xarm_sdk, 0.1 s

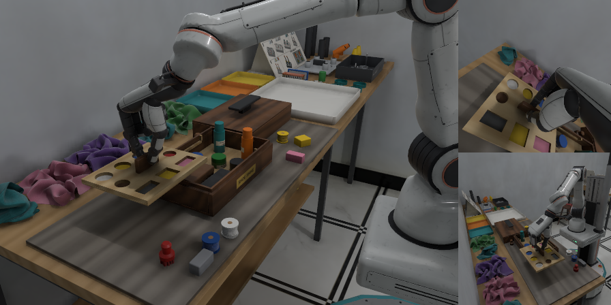R 654 260 138, 1 0 -100, 100 -8 1, 0, tips 21 51 176, 23 79 178, 9 64 90, -15 61 80, -31 59 72. Camera 150 904 536, 38 -81 -44, -90 -43 1
arm.set_servo_cartesian([654.2, 260.1, 137.7, 179.3, -0.2, 85.2])
arm.set_gripper_position(0)
arm.move_thumb(21.4, 51.4, 175.7)
arm.move_index(22.9, 78.6, 177.7)
arm.move_middle(9.4, 63.7, 89.6)
arm.move_ring(-14.6, 61.1, 79.5)
arm.move_little(-31.0, 59.3, 71.9)

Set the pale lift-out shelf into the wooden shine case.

arm.set_servo_cartesian([640.2, 227.5, 138.3, 179.5, 0.1, 84.8])
arm.move_thumb(23.7, 71.8, 168.3)
arm.move_index(26.9, 58.7, 169.2)
arm.move_middle(9.3, 63.6, 89.3)
arm.move_ring(-15.0, 61.6, 79.2)
arm.move_little(-30.1, 58.6, 72.7)
